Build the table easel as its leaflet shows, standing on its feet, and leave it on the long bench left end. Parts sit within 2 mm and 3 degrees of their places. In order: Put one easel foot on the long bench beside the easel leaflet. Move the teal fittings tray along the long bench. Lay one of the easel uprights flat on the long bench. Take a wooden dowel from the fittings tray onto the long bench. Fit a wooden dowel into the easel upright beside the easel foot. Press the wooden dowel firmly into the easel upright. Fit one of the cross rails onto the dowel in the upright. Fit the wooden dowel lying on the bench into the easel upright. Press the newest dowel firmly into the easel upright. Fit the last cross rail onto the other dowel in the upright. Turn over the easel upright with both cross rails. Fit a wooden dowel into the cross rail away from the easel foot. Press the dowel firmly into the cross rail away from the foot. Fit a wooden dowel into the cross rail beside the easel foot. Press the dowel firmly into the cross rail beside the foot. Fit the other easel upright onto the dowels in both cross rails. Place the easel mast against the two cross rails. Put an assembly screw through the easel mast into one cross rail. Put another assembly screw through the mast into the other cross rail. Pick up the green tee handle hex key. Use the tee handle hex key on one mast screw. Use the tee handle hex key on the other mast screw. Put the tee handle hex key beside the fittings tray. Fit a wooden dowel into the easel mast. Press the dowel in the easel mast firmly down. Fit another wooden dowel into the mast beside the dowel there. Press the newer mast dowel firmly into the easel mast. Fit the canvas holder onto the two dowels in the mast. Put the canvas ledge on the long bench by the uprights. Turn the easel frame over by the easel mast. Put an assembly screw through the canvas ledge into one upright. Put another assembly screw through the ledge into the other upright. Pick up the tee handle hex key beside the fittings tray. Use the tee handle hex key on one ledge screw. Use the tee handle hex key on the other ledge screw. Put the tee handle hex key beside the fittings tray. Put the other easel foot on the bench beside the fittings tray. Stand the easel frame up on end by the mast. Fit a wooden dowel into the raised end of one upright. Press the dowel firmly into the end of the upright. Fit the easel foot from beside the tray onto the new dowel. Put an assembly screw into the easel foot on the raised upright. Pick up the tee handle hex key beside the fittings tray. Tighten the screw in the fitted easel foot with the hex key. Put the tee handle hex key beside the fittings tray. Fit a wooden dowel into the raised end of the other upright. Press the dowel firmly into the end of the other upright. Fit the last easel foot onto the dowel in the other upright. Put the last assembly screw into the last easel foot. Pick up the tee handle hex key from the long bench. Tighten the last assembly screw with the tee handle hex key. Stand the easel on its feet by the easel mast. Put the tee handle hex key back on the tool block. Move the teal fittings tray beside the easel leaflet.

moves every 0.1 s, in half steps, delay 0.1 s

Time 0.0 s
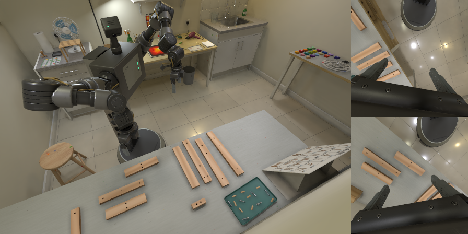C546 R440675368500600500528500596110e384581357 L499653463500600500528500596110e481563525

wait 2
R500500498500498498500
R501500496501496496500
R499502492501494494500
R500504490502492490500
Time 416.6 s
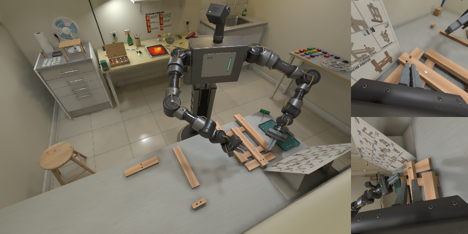C546 R599707375582557493443577471013e492651416 L645720387447555435423501564004e712646471

L576518607533500473500
L578518607533500473500
L578516607533500473500
L574516598529500475500e520464546
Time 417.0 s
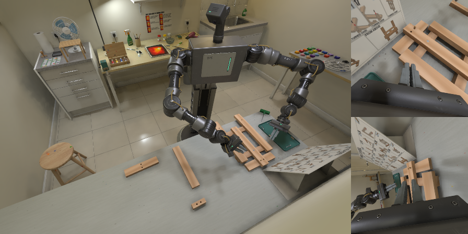C546 R599707375582557493443577471013e492651416 L662724411460578451423500563004e722635487

L564522587526500478500
L546536563519500485500
L529546540514500490500
L515544519
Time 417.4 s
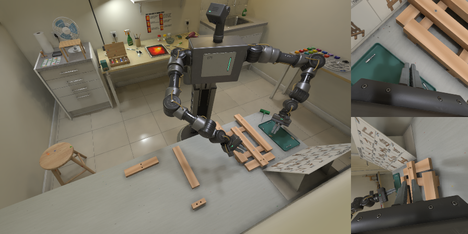C546 R599707376582557493443577471013e492651416 L672730425470587462423500563004e723632492

L507534507
L502518502
hold
hold
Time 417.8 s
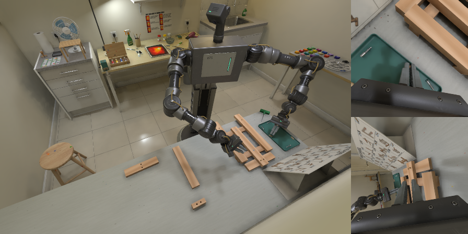C546 R599707375582557493443577471013e492651416 L673734426470588464423500563004e723634491

L498504500500500500495
L498510498
L496514497
L496516497
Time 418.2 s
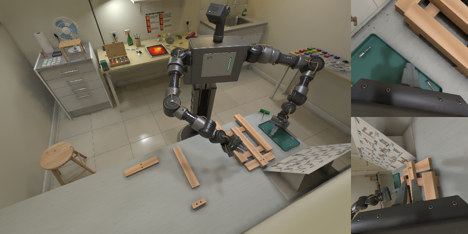C546 R599707375582557493443577471013e492651416 L672736426470588464423500563000e723634490

L496514499
L498510502
L500506502
hold
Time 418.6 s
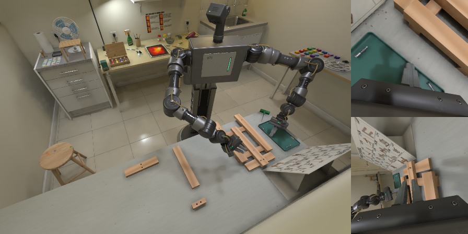C546 R599707375582557493443577471013e492651416 L672738425470588463423500563000e722636489

L501504504
L505504507
L506506509
L508506510
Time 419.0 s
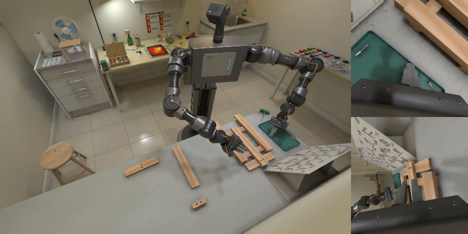C546 R599707375582557493443577471013e492651416 L673738426470588463423500563000e722636490

L508506510
L508506510
L506506509
L506506509
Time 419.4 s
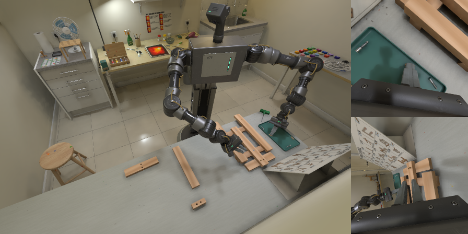C546 R599707375582557493443577471013e492651416 L674739428470588463423500563000e723636492

L505504509
L505504507
L501502504
L502500502
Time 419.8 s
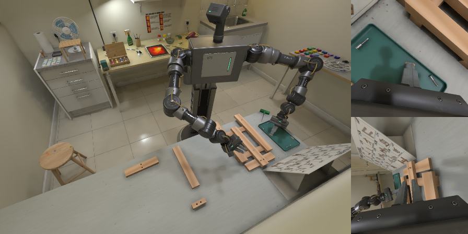C546 R599707375582557493443577471013e492651416 L675739429470588463423500563000e723636493

L500494500
L500486500
L500472500
L500464502
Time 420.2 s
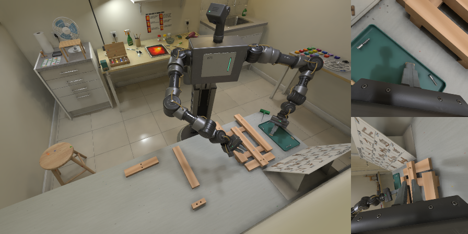C546 R599707375582557493443577471013e492651416 L675738430470588464423500563000e724635493

L500462502
L500472502
L500484500
hold
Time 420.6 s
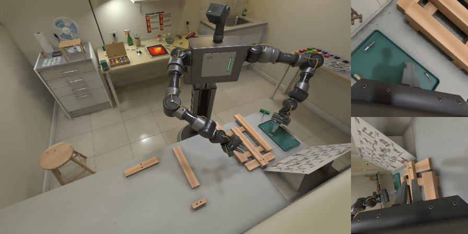C546 R599707375582557493443577471013e492651416 L675731430470588463423500563000e725632497

hold
L500500500
hold
L500498500504494499514
L500498498508486499500
